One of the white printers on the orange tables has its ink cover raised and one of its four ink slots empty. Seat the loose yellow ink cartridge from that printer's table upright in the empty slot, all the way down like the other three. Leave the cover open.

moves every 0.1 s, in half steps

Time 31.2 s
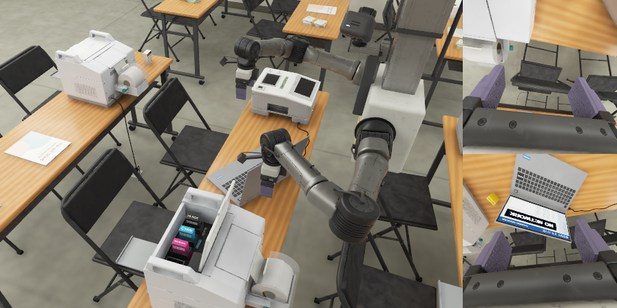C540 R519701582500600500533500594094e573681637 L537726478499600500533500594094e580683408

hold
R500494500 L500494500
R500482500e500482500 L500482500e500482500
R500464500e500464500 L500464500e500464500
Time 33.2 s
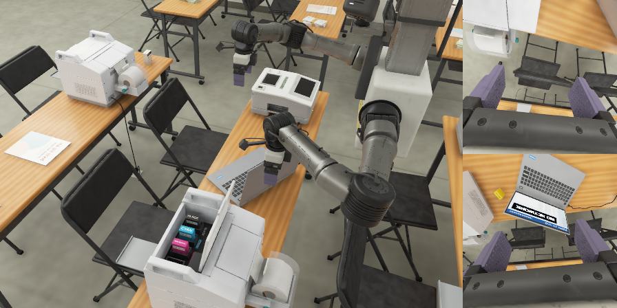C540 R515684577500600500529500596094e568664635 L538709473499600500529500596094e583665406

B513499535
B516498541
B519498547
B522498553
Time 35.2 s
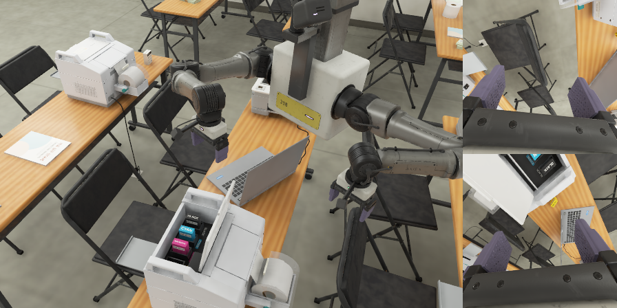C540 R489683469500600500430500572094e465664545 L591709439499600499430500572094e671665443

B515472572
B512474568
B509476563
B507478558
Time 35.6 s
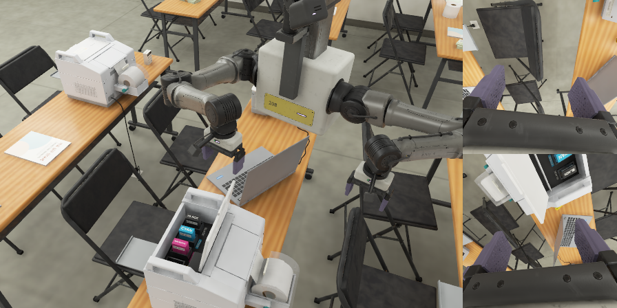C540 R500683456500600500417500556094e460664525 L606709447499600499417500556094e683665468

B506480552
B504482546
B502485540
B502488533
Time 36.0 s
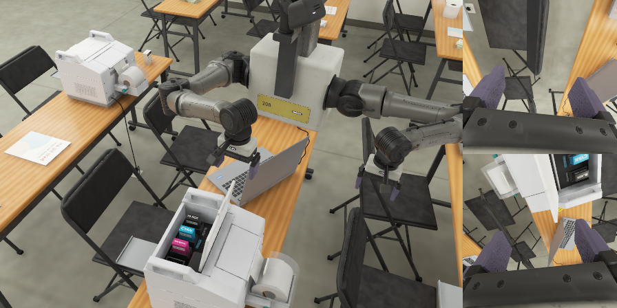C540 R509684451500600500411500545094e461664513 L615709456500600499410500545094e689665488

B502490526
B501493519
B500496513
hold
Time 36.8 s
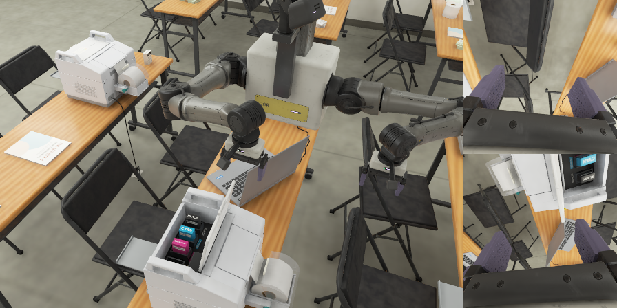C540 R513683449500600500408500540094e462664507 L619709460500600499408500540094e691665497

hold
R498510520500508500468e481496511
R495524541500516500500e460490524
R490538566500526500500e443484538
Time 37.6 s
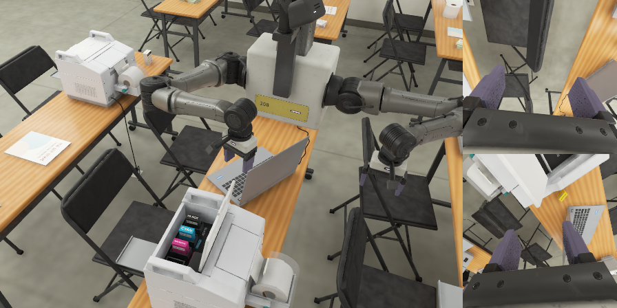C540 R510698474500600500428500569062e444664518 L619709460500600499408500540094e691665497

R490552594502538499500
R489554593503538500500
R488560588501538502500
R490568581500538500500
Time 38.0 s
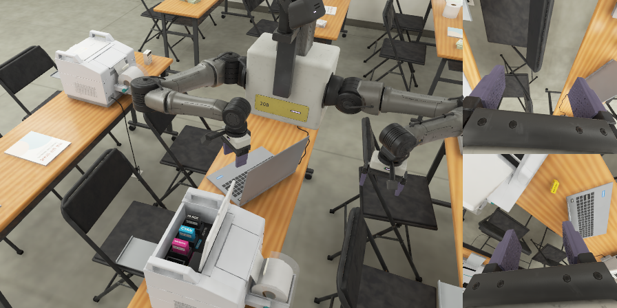C540 R508711493499600500450500587062e434670527 L619709460500600499408500540094e691665497

R492576575502538499500
R495586562502536499500
R496596548502536499500e484552519 Le500502500
R497600534500538500500e492568515
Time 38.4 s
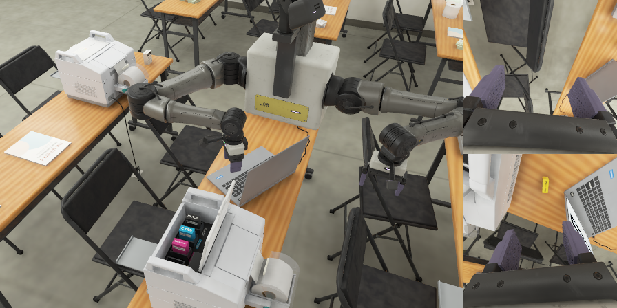C540 R507728505500600500473500596062e429680532 L619709460500600499408500540094e691665497

R498602525500536500500e496580514
R500604518500530500500
R500606513500522500500
R499606508500512500500
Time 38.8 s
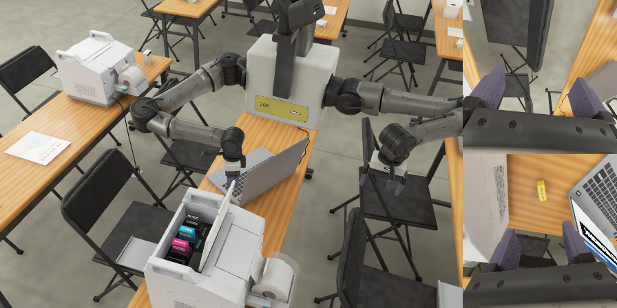C540 R506753509500600500497500600062e429697535 L619709460500600499408500540094e691665497

R501608507500504500500
R500606506
R500606506
R498602504e513550512
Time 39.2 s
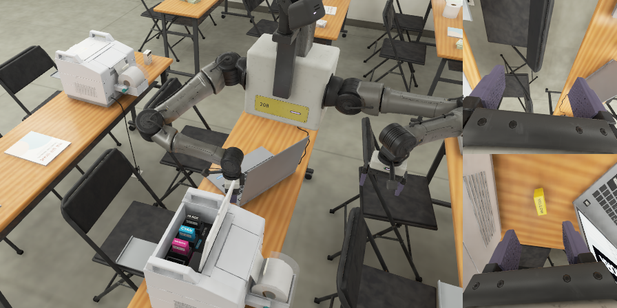C540 R506777510500600501497499600062e431711538 L619709460500600499408500540094e691665497

R500596503e516542510
R500578500
R500562500
R500542500
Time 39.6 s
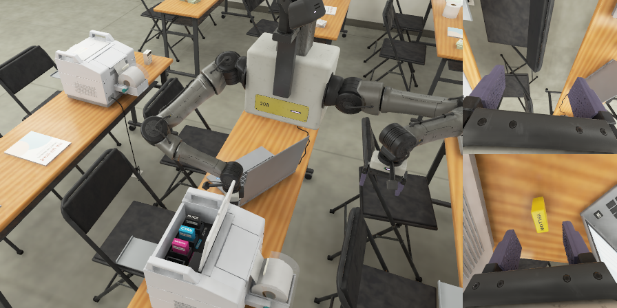C540 R506793511500600501497499600062e434719540 L619709460500600499408500540094e691665497

R500526500
hold
hold
hold
hold
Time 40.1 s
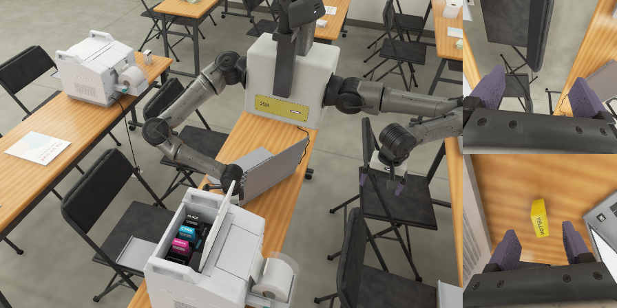C540 R506795511500600500497500600062e435721541 L619709460500600499408500540094e691665497

R498526501500498500487
R498550501500496500500
R500560503500496500500
R500554500
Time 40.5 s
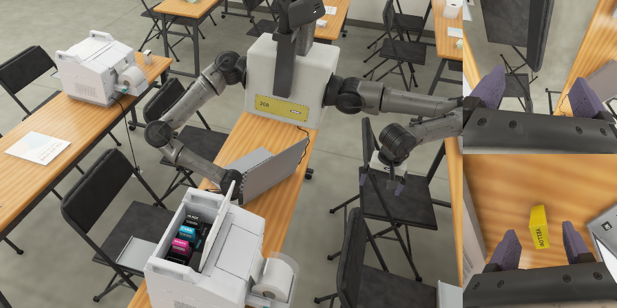C540 R506803511500600501495499600062e437725542 L619709460500600499408500540094e691665497

R500546500
R500532500
R500518500
hold
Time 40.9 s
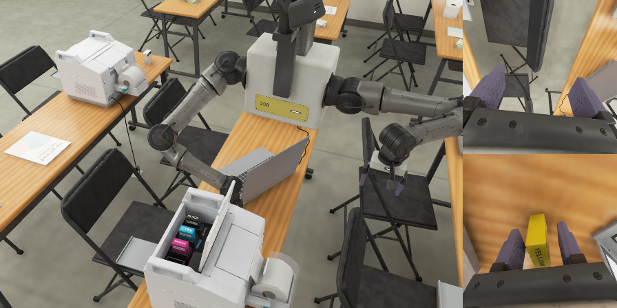C540 R506811511500600501495499600049e439729542 L619709460500600499408500540094e691665497

hold
R500498500500500500460
R500500500500500500460
R500500500500500500460
hold
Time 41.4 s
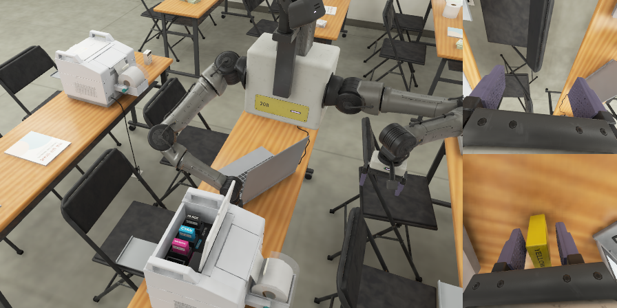C540 R506811511500600500495500600040e439729542 L619709460500600499408500540094e691665497

R500500500500500500460
R500500500500500500464
hold
hold
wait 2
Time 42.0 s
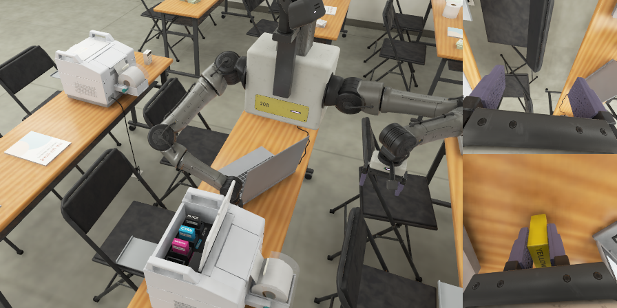C540 R506811511500600500495500600024e439729542 L619709460500600499408500540094e691665497

R497478500
R497452500
R492426496500504500500
R488410495500506500500e471450493
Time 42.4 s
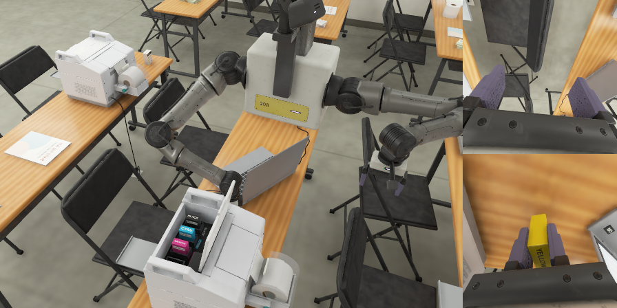C540 R505801511500600500496500600023e436724542 L619709460500600499408500540094e691665497

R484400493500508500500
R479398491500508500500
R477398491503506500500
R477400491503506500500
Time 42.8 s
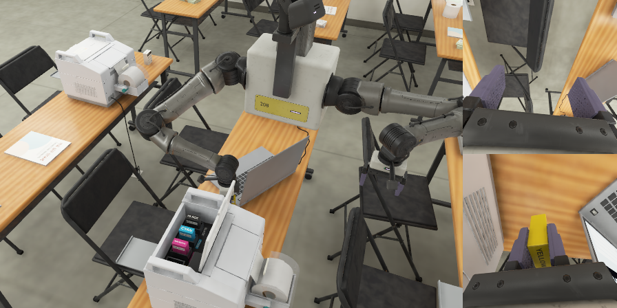C540 R501780509500600500501500600023e429712542 L619709460500600499408500540094e691665497

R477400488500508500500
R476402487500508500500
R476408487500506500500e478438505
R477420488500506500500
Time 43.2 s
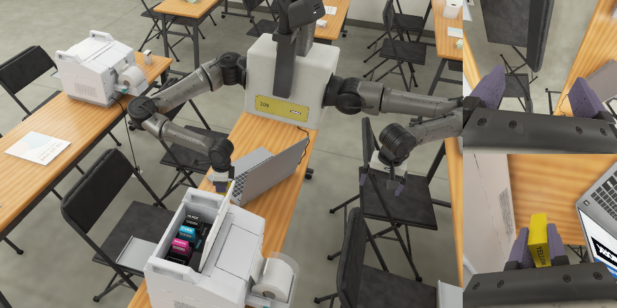C540 R496758506500600500506500600024e424699544 L619709460500600499408500540094e691665497

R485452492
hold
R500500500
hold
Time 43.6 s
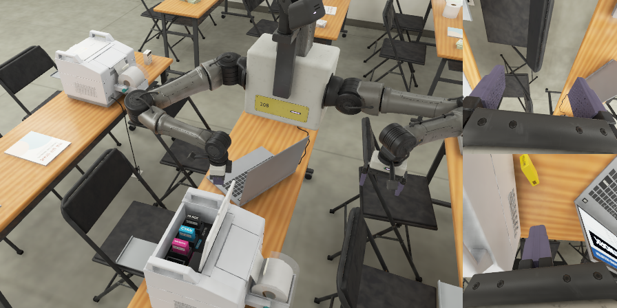C540 R494752505500600500508500600000e422695544 L619709460500600499408500540094e691665497

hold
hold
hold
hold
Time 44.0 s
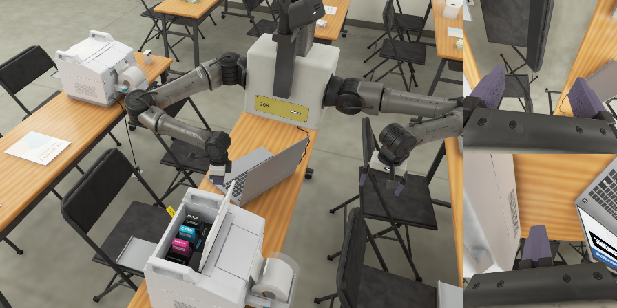C540 R494752505500600500508500600000e422695545 L619709460500600499408500540094e691665497

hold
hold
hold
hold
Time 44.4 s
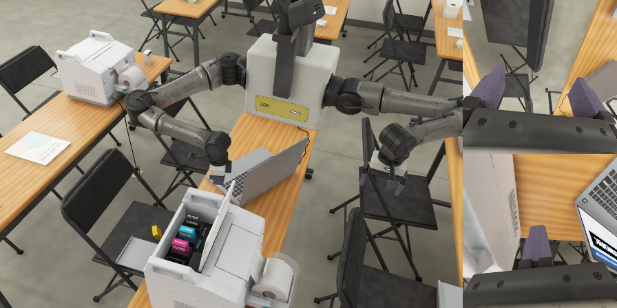C540 R494752505500600500508500600000e422695545 L619709460500600499408500540094e691665497

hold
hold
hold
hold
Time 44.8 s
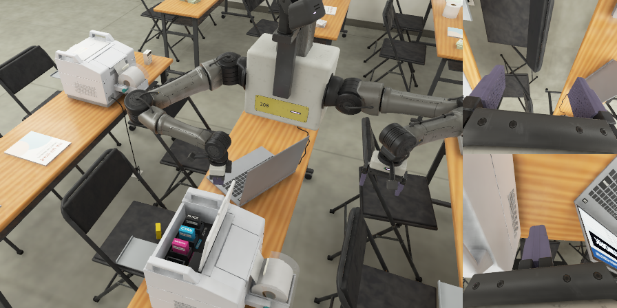C540 R494752505500600500508500600000e422695545 L619709460500600499408500540094e691665497

hold
hold
R482506513500500500540
R462512527501502502540
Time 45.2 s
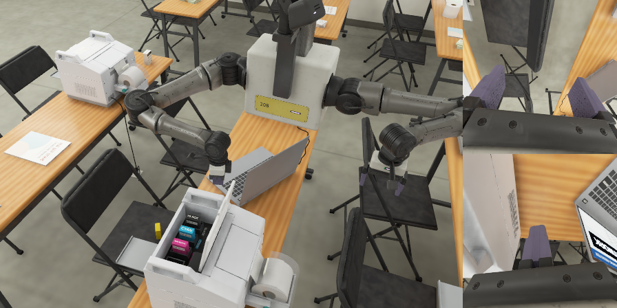C540 R493753506500600500508500600000e422695546 L619709459500600499408500540094e691665497

R438518542501508504540
R420524551501516507540
R411530556502526509540
R411536556503532510540
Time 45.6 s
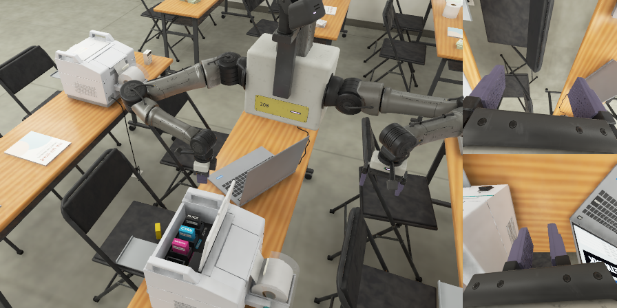C540 R477758516496600502520499598030e414696564 L619709460500600499408500540094e691665497

R412542553503532513532e480494585
R412546551503532513500
R415550545505534512500
R417558544506534510500
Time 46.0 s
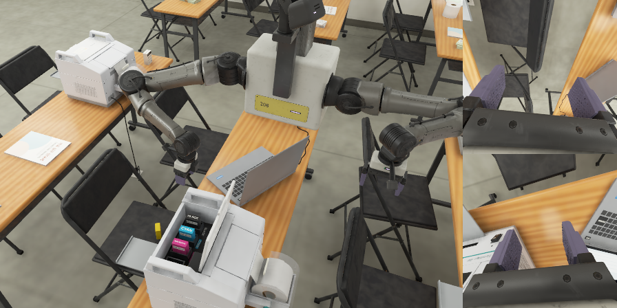C540 R460766526489599505540500592061e411695582 L619709460500600499408500540094e691665497

R419564540507534512500
R423568536507534512500
R428574532507532512500
R432580528508532509500
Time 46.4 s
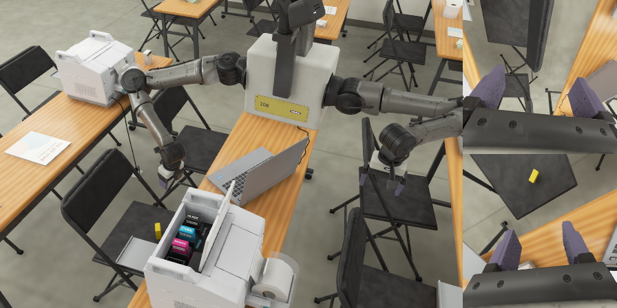C540 R441783535483597516565499576062e411698589 L619709460500600499408500540094e691665497

R437586522508534509500e507524486
R446590517508534509500e508530472
R452594511509532508500
R459598511511532507500
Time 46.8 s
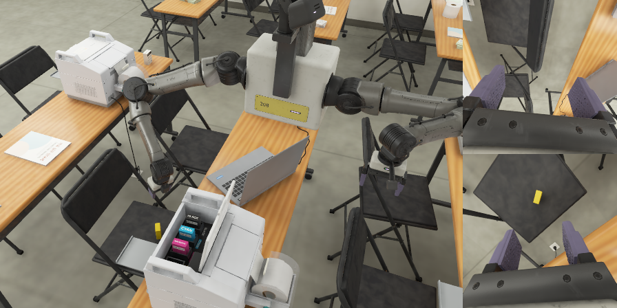C540 R428802539482595527582499558062e413705584 L619709460500600499408500540094e691665497

R467600504511534507500
R475602498511534507500
R482602494511532507500
R488600495509530505500
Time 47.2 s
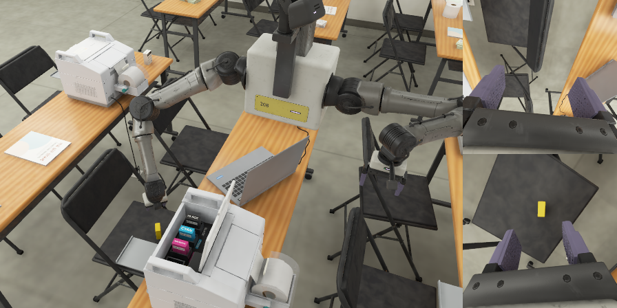C540 R422825540486591539594499535062e420720573 L619709460500600499408500540094e691665497

R492586494508528504500
R496572493507522502500
R498552494504514502500
R500534497501508502500
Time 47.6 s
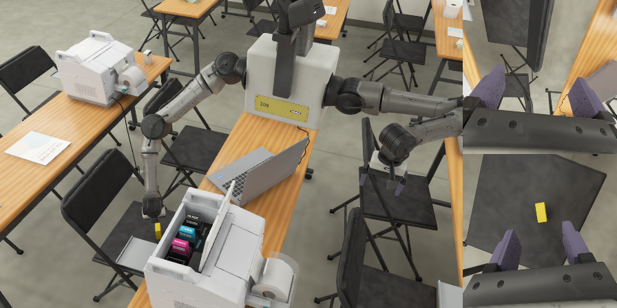C540 R421840539492588546598499519062e430733565 L619709460500600499408500540094e691665497

R499516498
hold
hold
hold
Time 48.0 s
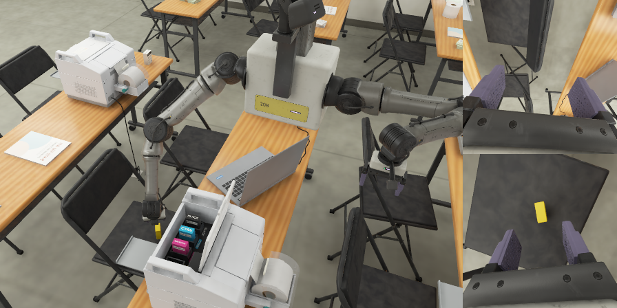C540 R421843538492588546599499517062e432735564 L619709460500600499408500540094e691665497

hold
R500510500e500508494 L500510500e500508500
R500526500e500524494 L500526500e500524500
R503542500e503540497 L500542500e500540500
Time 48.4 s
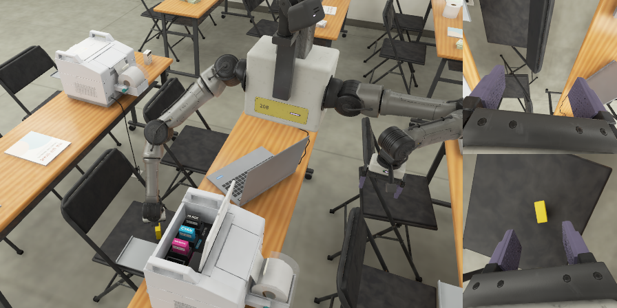C540 R421847538492588546598500517062e432737563 L619713459500600499408500540094e691667497

R501550502e507550496 L500550500e500546500
R500548500e507548496 L500548500e500544500
R500542500e502542499 L500542500e500540500
R500538500e498538501 L500538500e500538500
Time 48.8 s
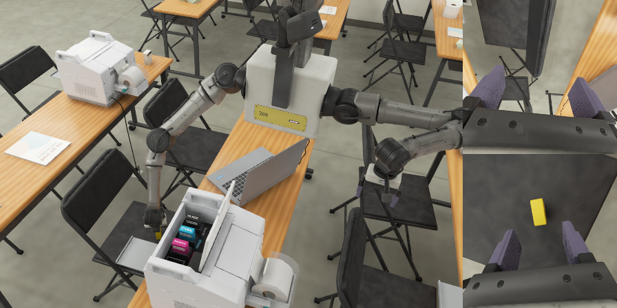C540 R421857538492588546598499517062e434747562 L619723459500600499408500540094e691677497

R498536501e498538501 L500536500e500538500
R500528500e493530504 L500528500e500534500
Re490516503 L500514500e498522501
R499502498
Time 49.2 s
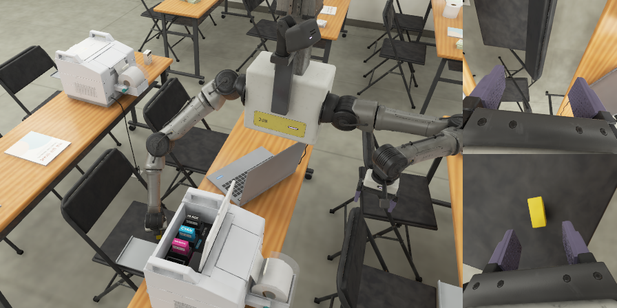C540 R421862539492588546598499517062e432753563 L619728460500600499408500540094e691684497

hold
hold
hold
R499518508501500502490
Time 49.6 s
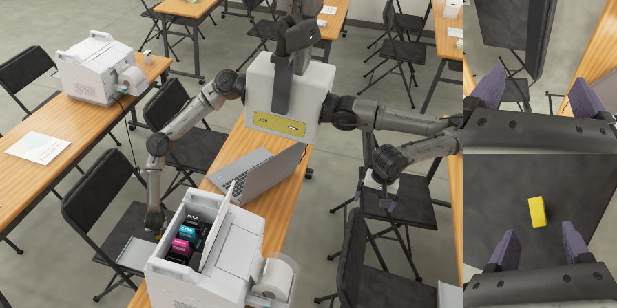C540 R421862538492588546598500517062e432753563 L619728460500600499408500540094e691683497

R497536515
R500546521
R497546521
R494542521
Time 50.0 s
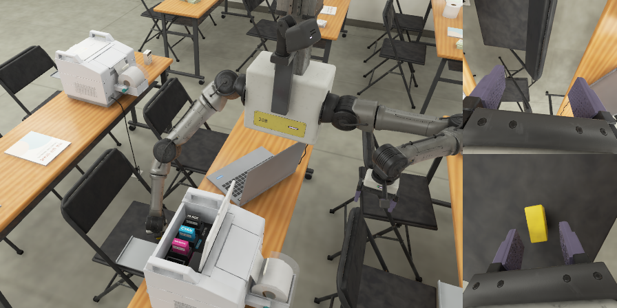C540 R420871543492588547599500517052e439760562 L619728460500600499408500540094e691683497

R495536519
R496528514
R498520510
R500512506
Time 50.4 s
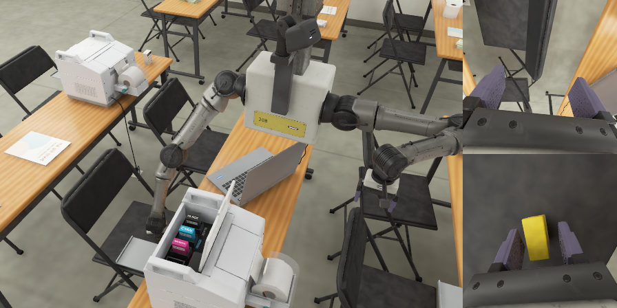C540 R420877546492588547599500517052e446766561 L619728460500600499408500540094e691683497

hold
hold
R497500500500500500460
R499500498500500500460
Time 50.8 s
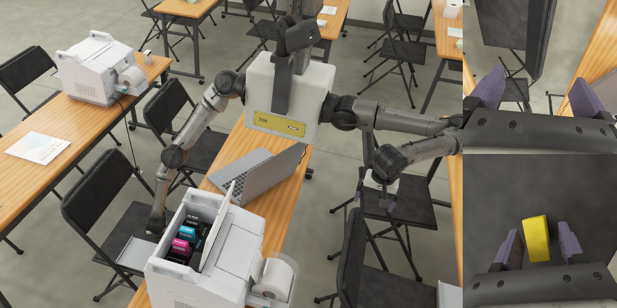C540 R419877546492588547599500517052e447767561 L619728460500600499408500540094e691684497

R502500499500500500460
hold
R498500501
R498500501500500500460
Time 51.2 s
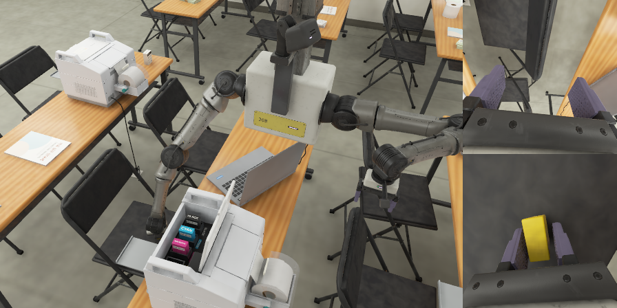C540 R419877546492588547598500517032e447767561 L619728460500600499408500540094e691684497

R500500500500500500463
hold
hold
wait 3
R500484500
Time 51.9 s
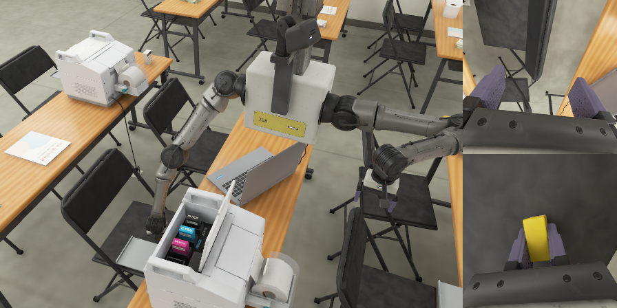C540 R419877546492588547598500517024e447767561 L619728460500600499408500540094e691684497

R500466500500498500500
R496444498493494498500
R497430497486492496500
R500420497479488494500
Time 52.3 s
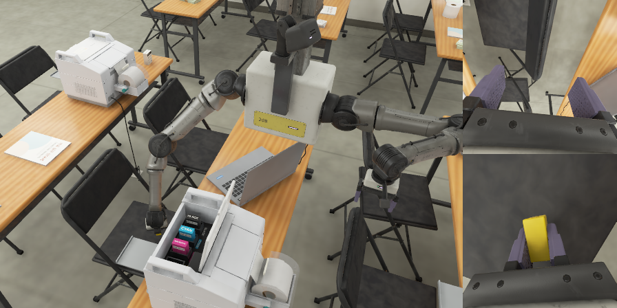C540 R419866545491590542598500521024e432755568 L619728459500600499408500540094e691684497

R503418495474484491500
R506416495471480490500
R508414494471480490500
R509414492471480488500
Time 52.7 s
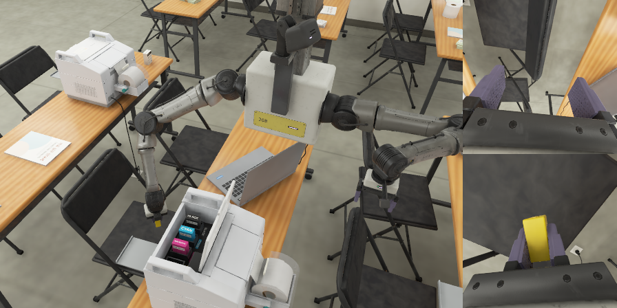C540 R421848544492597521594500535024e418737583 L619728460500600499408500540094e691684497

R511416488473482486500
R514418488473482486500
R517418489473480486500
R521420488474480485500
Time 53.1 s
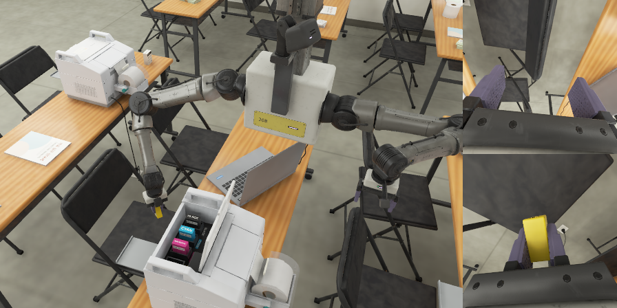C540 R424830542500600500588500548024e413724597 L619728459500600499408500540094e691684497

R522426486477482485500
R515452490484488490500 L500500500
hold
hold
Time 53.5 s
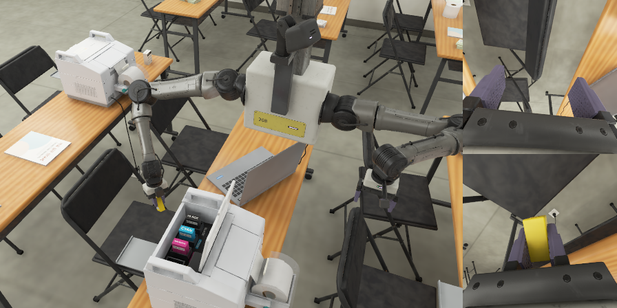C540 R427819540508599489583500556024e412718604 L619728460500600499408500540094e691684497

hold
R500500500
hold
R507484496496498495500
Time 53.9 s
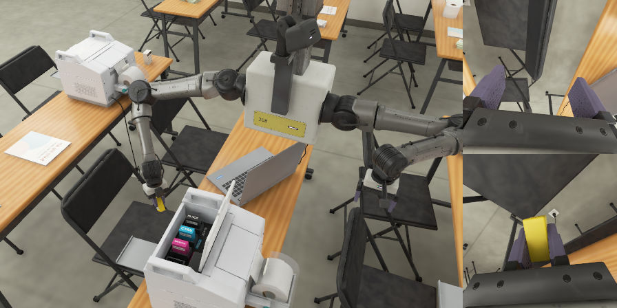C540 R427820540508599489583500555024e412718604 L619728460500600499408500540094e691684497

R521454488485490489500
R534432482479482484500
R544424478476480481500
R558428472475480479500
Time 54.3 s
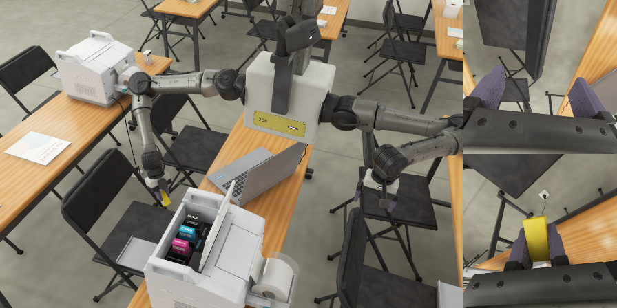C540 R434807537520595477577499564024e412712610 L619728460500600499408500540094e691684497

R568438466475478477500
R576452463477478475500
R583464462477480475500
R588474462478480474500e495514473
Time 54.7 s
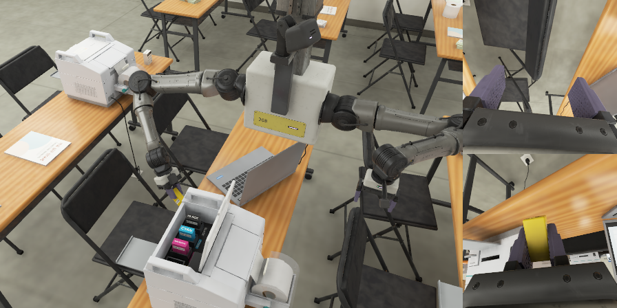C540 R450796529540585465566500575024e412711610 L619728460500600499408500540094e691684497

R588484462480480473500
R587494461481478474500
R588506465482478473500
R587520466481480471500
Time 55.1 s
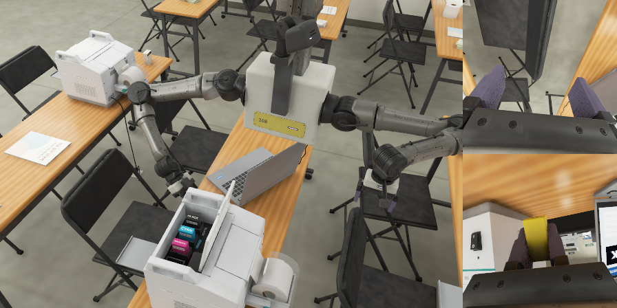C540 R471795520564567463551499586024e412718601 L619728460500600499408500540094e691684497

R578536471484480472500
R564548477485482473500
R545552485488484476500
R528552492492488481500
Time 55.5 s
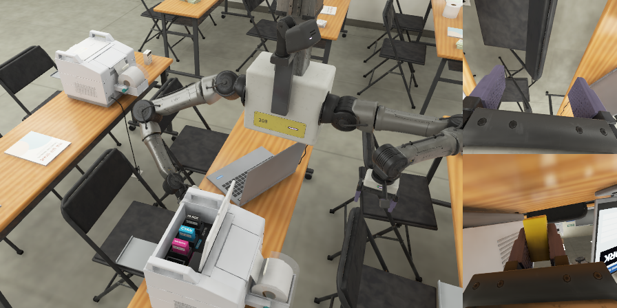C540 R483805516580550466539499592024e417735593 L619728460500600499408500540094e691684497

R513546497495494491500
R504534499499498498500
R500522500
R500514500
